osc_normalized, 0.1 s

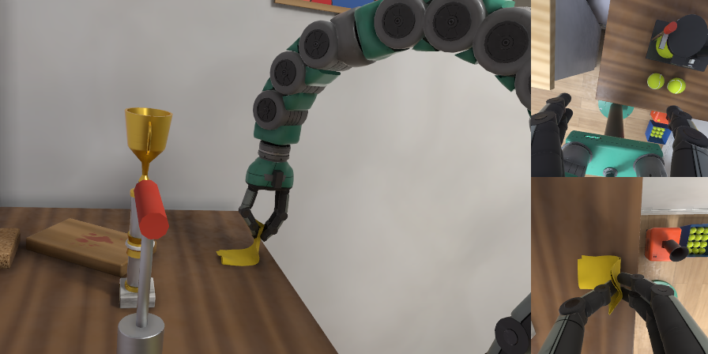R 422 -706 59, 3 1 -100, -100 -2 -3, 0, tips 0 -10 146, 12 5 146, -12 3 148. L 530 58 289, 0 0 -100, 14 -99 0, 126, tips 0 75 145, 12 -74 147, -12 -74 147. Camera 742 143 426, -33 -90 -27, -94 31 13

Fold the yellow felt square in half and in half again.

[0.027, 0.000, 0.002, -0.001, 0.104, 0.001, 1.00, 0.000, 0.000, 0.000, 0.000, 0.000, 0.000, 0.000, 0.000, 0.000, 0.000, 0.000, 0.000, 0.000, 0.000, 0.000, -1.00, 0.000, 0.000, 0.000, 0.000, 0.000, 0.000, 0.000, 0.000, 0.000]
